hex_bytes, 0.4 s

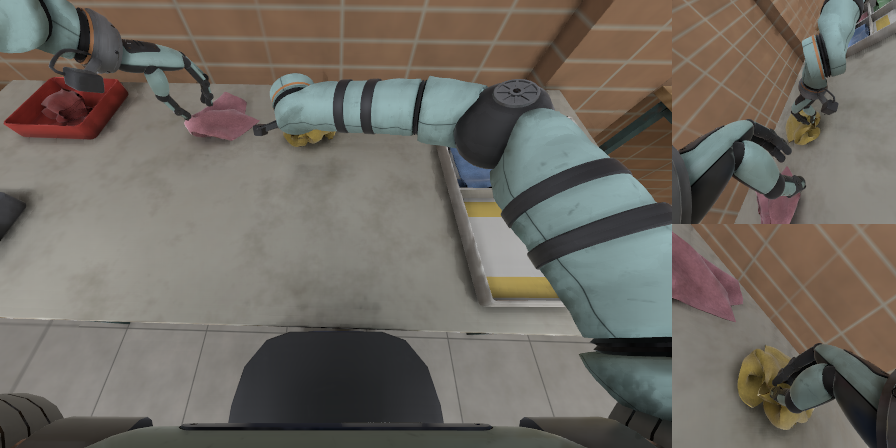R -87 394 471, -1 98 20, -8 -20 98, 1, tips 14 35 103, 18 47 105, 3 50 105. L -247 259 368, 6 100 7, -64 9 -76, 31, tips 13 -18 105, 18 -61 105, 4 -61 106. Base. Head 0 49. Camera 449, 0 89 46, 100 0 0

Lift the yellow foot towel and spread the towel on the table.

7B980C65D7E4810820FF880080080080080080080080080080D8367C780F90F7219977FC8118008007F48008007F4800800800800800800
